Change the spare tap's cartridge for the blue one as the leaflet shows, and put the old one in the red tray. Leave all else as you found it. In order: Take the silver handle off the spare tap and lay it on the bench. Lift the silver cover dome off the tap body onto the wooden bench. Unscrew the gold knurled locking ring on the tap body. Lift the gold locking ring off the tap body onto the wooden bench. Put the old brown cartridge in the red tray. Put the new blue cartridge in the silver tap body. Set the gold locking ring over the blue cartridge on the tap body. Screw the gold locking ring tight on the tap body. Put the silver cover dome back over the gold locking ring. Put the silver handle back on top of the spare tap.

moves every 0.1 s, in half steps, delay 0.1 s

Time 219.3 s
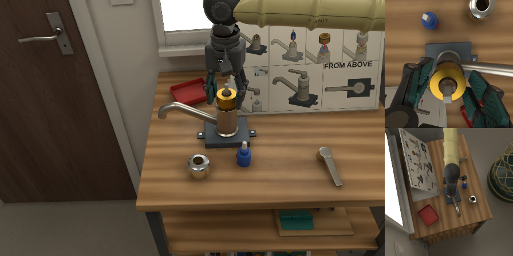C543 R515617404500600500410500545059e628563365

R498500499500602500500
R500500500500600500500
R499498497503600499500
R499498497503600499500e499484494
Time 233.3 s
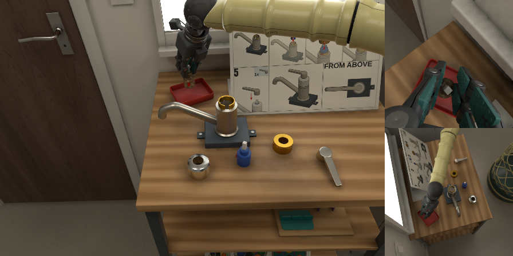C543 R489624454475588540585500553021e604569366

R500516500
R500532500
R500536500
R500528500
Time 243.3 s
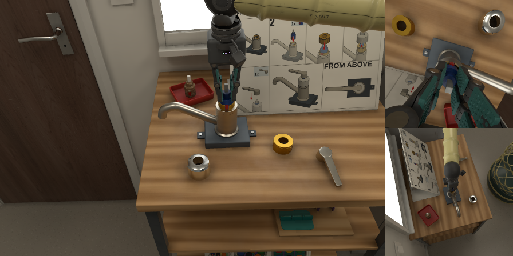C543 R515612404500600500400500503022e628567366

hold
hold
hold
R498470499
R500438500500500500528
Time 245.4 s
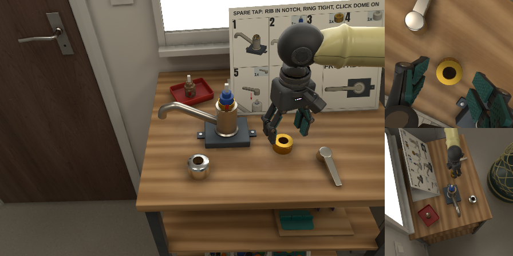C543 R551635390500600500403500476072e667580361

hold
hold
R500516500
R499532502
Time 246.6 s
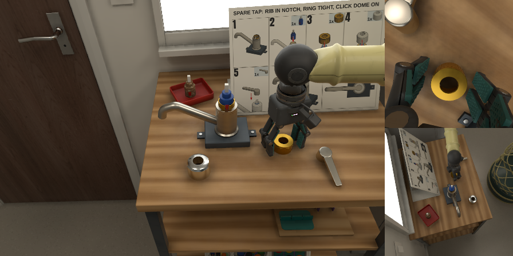C543 R551646390500600500403500476072e667585361

R500500500500500500460
R500500500500500500460
R498500499500500500460
R498500499500500500490
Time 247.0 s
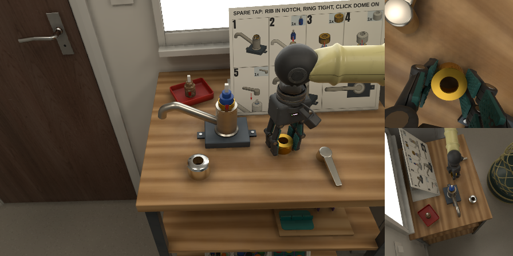C543 R551646390500600500403500476046e667585361

R498500499500500500490
R500500500500500500490
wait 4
R494468501
R490436505500498500500
R473412509500496500500
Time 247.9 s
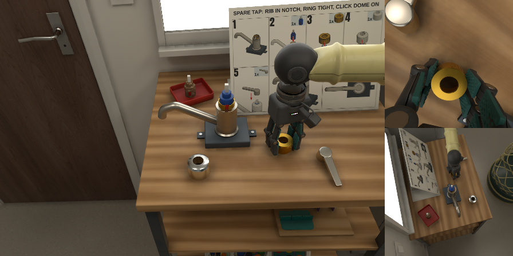C543 R550644390500600500403500476046e666584361

R458406513501492498500e456462510
R447406520501490498500
R443408523500488500500
R443410523500486500500
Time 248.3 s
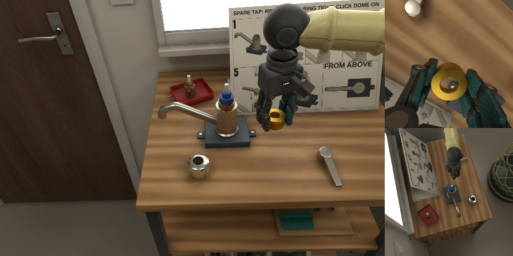C543 R542623394500600500404500470046e657575363

R443408523502486501500
R441410521502488501500
R440412523500488500500e427464503
R434420524501488498500
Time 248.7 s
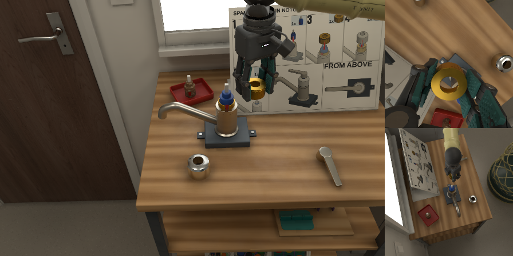C543 R529603399500600499408500461046e643565364

R433442526503488499500e423456493
R450508518502488501500e454472494
R475570510502492501500
R494592506502496501500
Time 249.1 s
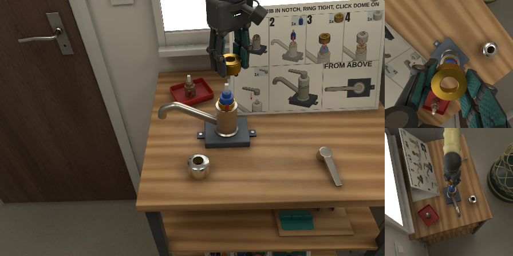C543 R516593403500600499412500452046e627557363

R501582503
R499556497
R499536497
R501518498
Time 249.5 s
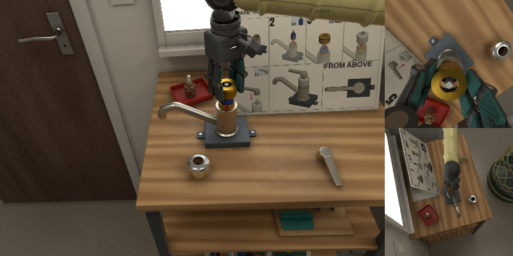C543 R515611404500600500413500451046e628564365

hold
hold
hold
R500500500
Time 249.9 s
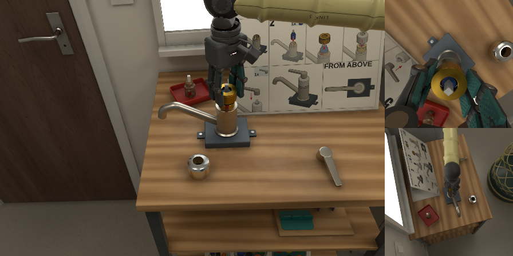C543 R515613404500600500413500451046e628565366

R500502500
R500506500
R500508500
R500506500
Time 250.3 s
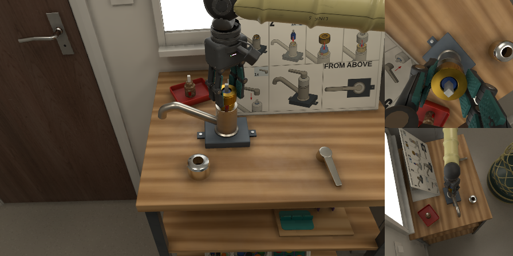C543 R515614404500600500413500451046e628566366

R500506500
R498506499
R498506499
R500506500
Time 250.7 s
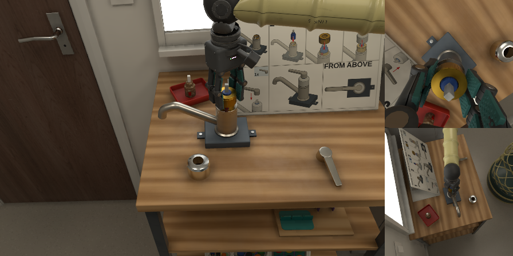C543 R515616404500600500413500451046e628566366

hold
R500502500
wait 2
R500500500500536500500
R500500500500572500500
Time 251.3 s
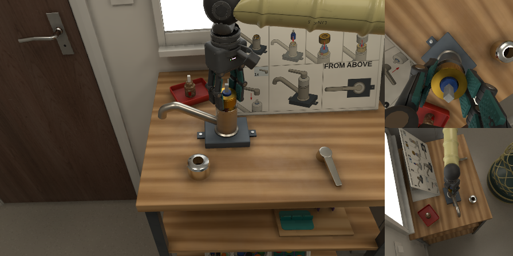C543 R515616404500600500411500454046e628567366

R499500497502588501500
R499500497503596499500
R499500497501600498500e498488496
R499500497500600500500
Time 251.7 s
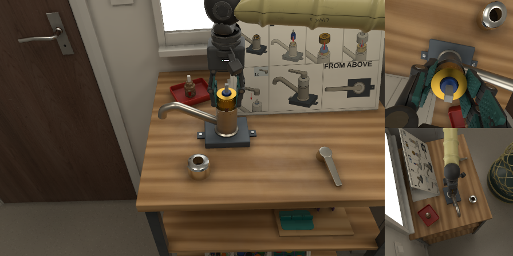C543 R515616404500600500403500522046e629563365

R497500498500598500500
R497500498501598498500
R497500498501600498500
R497500498500600500500
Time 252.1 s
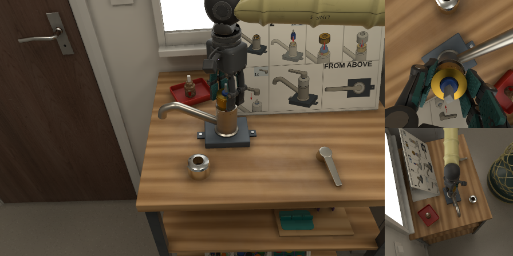C543 R515616404500600500445500584046e628560364

R497500498500600500500
R497500498501600498500e494482494
R494500498501600498500
R494500498503600499500
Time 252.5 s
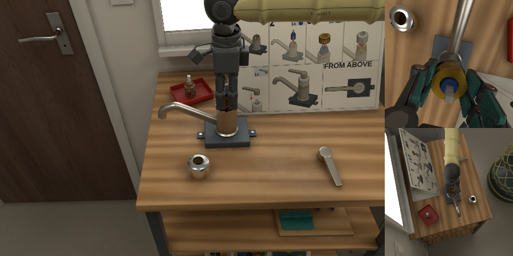C543 R515616404500600499519500598046e628555362

R496500500503600499500
R496500500503600499500
R496500500503602499500
R496500500504604498500
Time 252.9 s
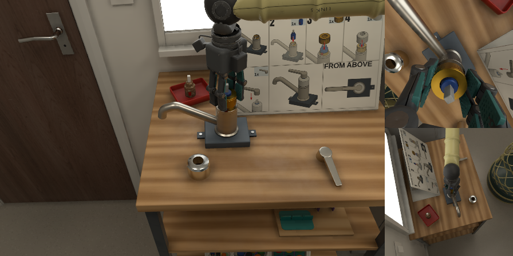C543 R515616404500600499583501556046e626550361

R496500500504604498500e490474489
R496500500504604498500
R496500500502604497500
R496500500502604497500
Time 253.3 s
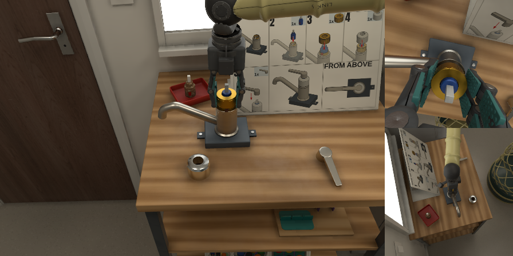C543 R515616404499600500598501479046e625544358

R497500501502604497500
R497500501502604497500
R497500501499596497500
R497500501499578497500
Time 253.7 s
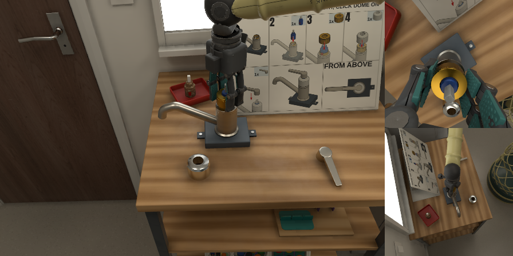C543 R515616404499600500554501416046e622536354

R498502499499554497515
R498502499499524497513
hold
R500498500500500500500
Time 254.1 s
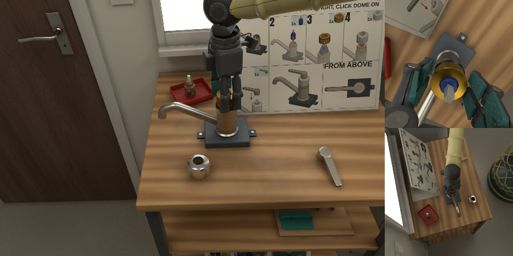C543 R514617404500600500524500403060e619532352

R500498500500484500500
R500498500500450500500
R500502500500422500500
R500502500498406499500
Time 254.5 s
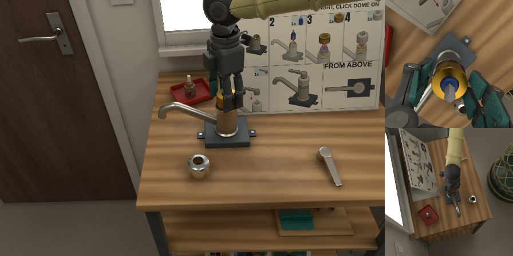C543 R515617404500600500548500412059e620534353

R500498500497398501500
R500500500499396502500
R500500500500396500500
R499500497500396500500e511534516
